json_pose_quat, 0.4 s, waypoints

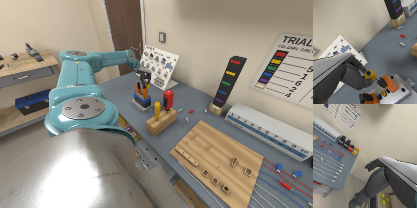R 369 -448 405, 0 0 -100, 100 0 0, 96, tips 15 -12 123, 21 106 124, 4 106 125. L 370 720 166, 0 0 -100, -98 -22 0, 8, tips 15 -30 125, 15 -62 126, 7 -45 63. Base. Head 61 40. Camera 87 74 583, 37 67 -65, 87 -49 0
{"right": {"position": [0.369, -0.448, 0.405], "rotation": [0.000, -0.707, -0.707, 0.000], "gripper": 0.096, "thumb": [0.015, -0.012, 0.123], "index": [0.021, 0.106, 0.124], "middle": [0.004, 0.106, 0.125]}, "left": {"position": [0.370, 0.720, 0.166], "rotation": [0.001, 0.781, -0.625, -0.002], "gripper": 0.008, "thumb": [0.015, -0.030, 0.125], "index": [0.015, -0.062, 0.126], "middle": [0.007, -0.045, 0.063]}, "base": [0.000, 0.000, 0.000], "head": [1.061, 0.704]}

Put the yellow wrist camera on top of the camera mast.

{"right": {"position": [0.369, -0.449, 0.405]}, "left": {"position": [0.370, 0.720, 0.163], "rotation": [0.001, 0.781, -0.625, -0.003], "gripper": 0.000, "thumb": [0.016, -0.045, 0.120], "index": [0.018, -0.048, 0.122], "middle": [0.007, -0.044, 0.063]}}
